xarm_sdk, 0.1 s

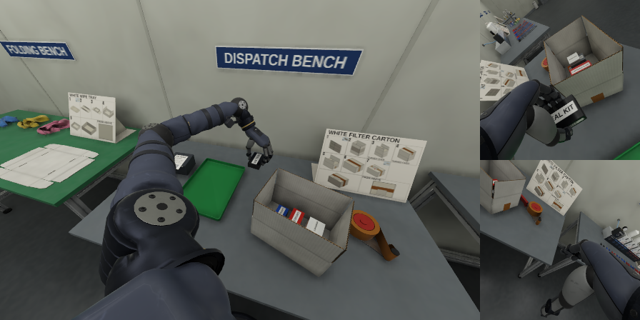R 362 -398 1127, 0 0 -100, 87 50 0, 96, tips 15 -12 123, 21 105 124, 4 106 125, -12 106 121, -28 104 102. L 474 439 990, -9 -4 -99, -42 91 0, 44, tips 15 -17 124, 21 -76 125, 4 -76 125, -13 -75 121, -27 -84 109. Base. Head 53 39. Camera 102 68 1415, 47 61 -63, 79 -61 0
right.set_servo_cartesian([361.6, -397.9, 1127.5, -179.9, 0.0, 119.9])
right.set_gripper_position(850)
right.move_thumb(14.8, -11.9, 122.8)
right.move_index(20.7, 105.3, 124.3)
right.move_middle(3.7, 106.5, 125.5)
right.move_ring(-12.3, 106.5, 121.3)
right.move_little(-27.9, 104.2, 102.3)
left.set_servo_cartesian([474.3, 438.9, 989.8, 179.8, -5.9, -154.9])
left.set_gripper_position(392)
left.move_thumb(15.1, -16.5, 124.3)
left.move_index(20.8, -75.9, 125.3)
left.move_middle(4.1, -75.7, 125.0)
left.move_ring(-12.7, -75.1, 121.2)
left.move_little(-27.3, -83.6, 109.1)
base.move(0.0, 0.0, 0.0)
head.move(52.6, 39.3)

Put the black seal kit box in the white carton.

right.set_servo_cartesian([361.3, -398.0, 1127.5, -179.9, -0.1, 119.9])
right.move_thumb(14.8, -12.1, 122.8)
right.move_index(20.6, 105.5, 124.5)
right.move_ring(-12.2, 106.7, 121.3)
right.move_little(-27.9, 104.3, 102.3)
left.set_servo_cartesian([482.0, 397.7, 1013.7, 180.0, -6.3, -156.9])
left.set_gripper_position(263)
left.move_thumb(16.1, -36.5, 120.5)
left.move_index(21.0, -63.3, 123.2)
left.move_middle(4.6, -70.1, 123.9)
left.move_ring(-12.7, -73.0, 120.7)
left.move_little(-27.3, -82.6, 109.1)
head.move(52.5, 39.3)
